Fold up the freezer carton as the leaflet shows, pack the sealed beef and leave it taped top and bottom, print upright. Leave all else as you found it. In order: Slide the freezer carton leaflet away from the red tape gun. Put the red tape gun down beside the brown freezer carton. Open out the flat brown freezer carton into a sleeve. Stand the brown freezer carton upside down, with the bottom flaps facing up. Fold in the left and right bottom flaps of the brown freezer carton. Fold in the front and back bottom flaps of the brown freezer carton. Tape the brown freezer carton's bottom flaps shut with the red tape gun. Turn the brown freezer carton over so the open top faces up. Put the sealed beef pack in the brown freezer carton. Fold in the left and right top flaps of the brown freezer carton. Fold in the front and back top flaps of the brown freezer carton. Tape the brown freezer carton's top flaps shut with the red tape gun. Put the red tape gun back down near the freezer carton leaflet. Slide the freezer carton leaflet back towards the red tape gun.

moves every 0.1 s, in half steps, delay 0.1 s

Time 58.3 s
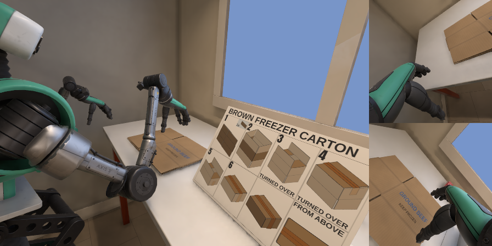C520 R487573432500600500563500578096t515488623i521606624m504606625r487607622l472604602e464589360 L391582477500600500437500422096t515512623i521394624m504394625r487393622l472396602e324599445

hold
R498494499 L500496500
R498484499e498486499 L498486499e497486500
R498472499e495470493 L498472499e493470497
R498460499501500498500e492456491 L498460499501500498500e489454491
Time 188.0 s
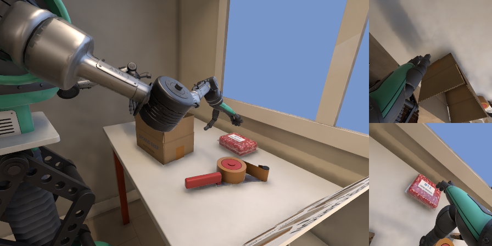C520 R540578439496600499586504551096t515464606i521630607m504631608r488631605l469625583e489528347 L449563486560535428534407483029t555396574i526357597m504347602r483358601l460377585e360537467

R517498461500508500500 B500500518
R518500460500508500500 B500500519
R521500457500508500500 B500500520
R519500456500508500500 B500500521
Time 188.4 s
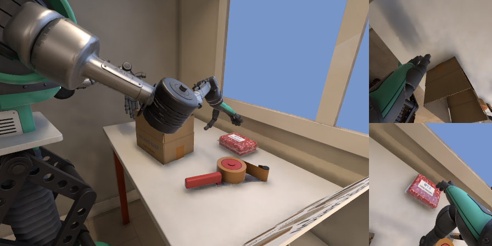C520 R540578439496600499586504551096t515464606i521630607m504631608r488631605l469625583e492528346 L442563490564535432534407485029t555396574i526357597m504347602r483358601l460377585e355537465

R520500452499508502500 B500500521
R522498450499510502500 B500500522
R524500449500510500500 B500500524
R523500448500510500500 B500500525
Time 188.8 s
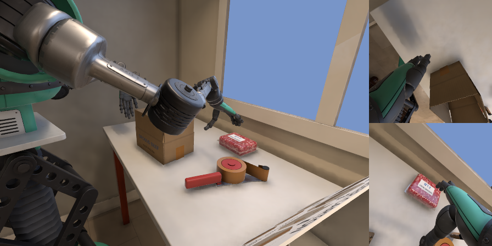C520 R540578439496600499586504551096t515464606i521630607m504631608r488631605l469625583e494528345 L434563493568535436535407487029t555396574i526357597m504347602r483358601l460377585e349537463

R525500447500510500500e511490457 B500500525
R524498446500510500500 B500500525
R525500444498510499500 B500500525
R524500443499510502500 B500500526
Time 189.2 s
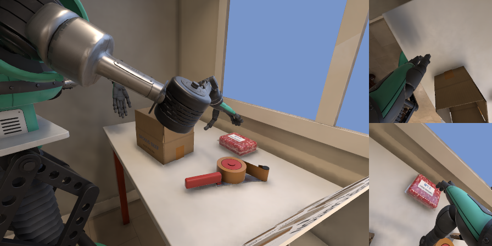C520 R540578439497600499586504551096t515464606i521630607m504631608r488631605l469625583e498527344 L425563496573535441536407490029t555396574i526357597m504347602r483358601l460377585e342537460

R525498444499510502500 B500500526
R525498446500510500500 B500500526
R527500445500510500500 B500500526
R525500445500510500500 B500500526
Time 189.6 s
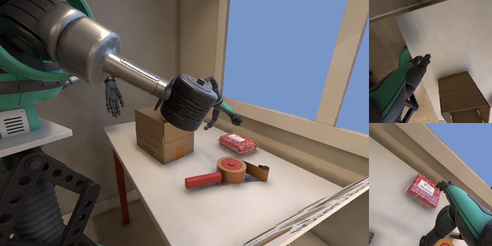C520 R540578439496600499586504551096t515464606i521630607m504631608r488631605l469625583e501525343 L415563499577535447537407492029t555396574i526357597m504347602r483358601l460377585e335537456

R525500445500510500500 B500500525
R523500445500510500500 B500500525
R523500447499510501500 Lr500501500 B500500524
R524498450499510501500 Lr500497496 B500500524
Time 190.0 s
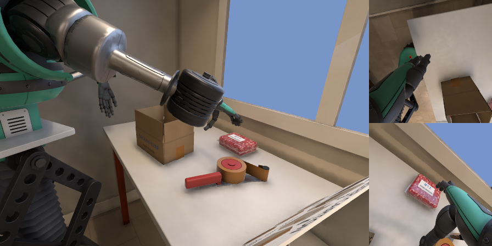C520 R540578439496600499586504551096t515464606i521630607m504631608r488631605l469625583e504522343 L406563500581535453537407495029t555396574i526357597m504347602r483359602l460377585e329537452

R523500452500510500500 B500500523
R521500452500508500500 Lr499495494 B500500522
R520500454500508500500 B500500521
R520498456500508500500 B500500521
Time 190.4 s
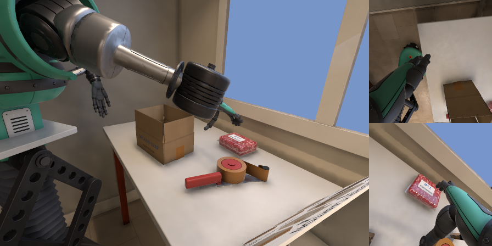C520 R540578439496600499586504551096t515464606i521630607m504631608r488631605l469625583e507518343 L397563501584535458538407497029t555396574i526357597m504347602r483358601l460377585e323537448

R517498459500508500500 Lr500501500 B500500519
R518500462498508501500 Lr500497496 B500500518
R518500465498506501500 B500500517
R515500468500506500500 B500500516
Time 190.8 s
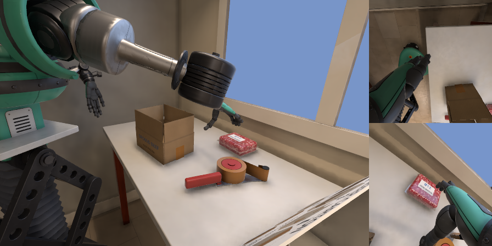C520 R539578440496600499586504551096t515464606i521630607m504631608r488631605l469625583e510513344 L390563501586535462538407499029t555396574i526357597m504347602r483359602l460377585e319537445

R514500469500506500500 B500500514
R512498473500504500500 B500500512
R511498477500504500500 B500500511
R510500480500504500500 Lr500501500 B500500510
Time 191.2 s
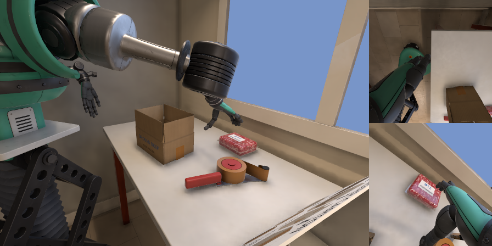C520 R540578439496600499586504551096t515464606i521630607m504631608r488631605l469625583e511509344 L385563501587535466538407501029t555396574i526357597m504347602r483358601l460377585e316537442

R507500483 Lr500497496 B500500508
R507498485500502500500 B500500506
R503500491 B500500505
R503500493
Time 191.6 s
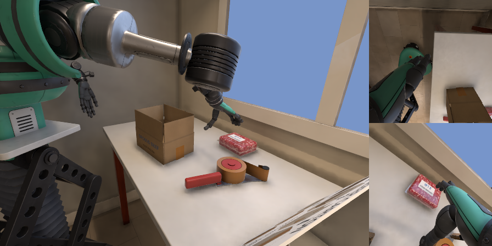C520 R539578440496600499585504552096t515464606i521630607m504631608r488631605l469625583e512506345 L382563501588535467538407501029t555396574i526357597m504347602r483358601l460377585e315537441

hold
hold
Lr500501500
Lr499497496
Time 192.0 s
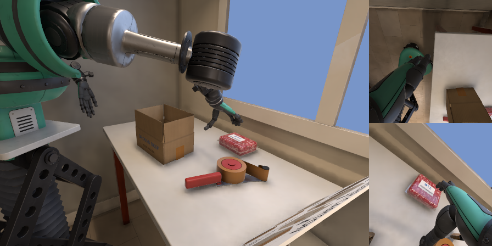C520 R539578439496600499585504552096t515464606i521630607m504631608r488631605l469625583e512506345 L382563501588535467538407502029t555396574i526357597m504347602r483359602l460377585e315537441

hold
hold
R532508522
R564518544 Lr500497496
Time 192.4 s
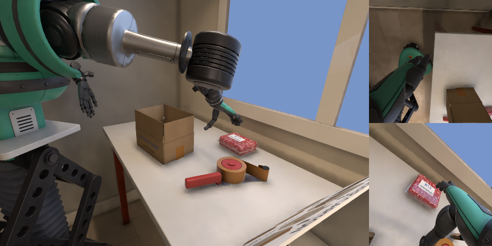C520 R542579441496600499585504552096t515464606i521630607m504631608r488631605l469625583e512508346 L382563501588535467538407501029t555396574i526357597m504347602r482358601l460377585e315537441

R582524556
R584524556499500498500
R583522555
R575518550
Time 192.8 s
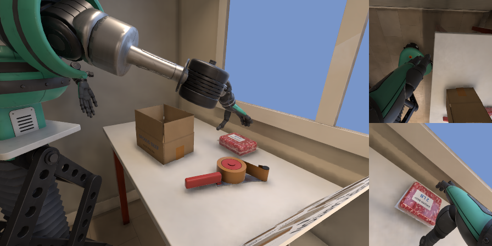C520 R559584452495600498585505552096t515464606i521630607m504631608r488631605l469625583e508520362 L383563501588535467538407502029t555396574i526357597m504347602r483358601l460377585e315537441

R547510533
R519504514
hold
hold
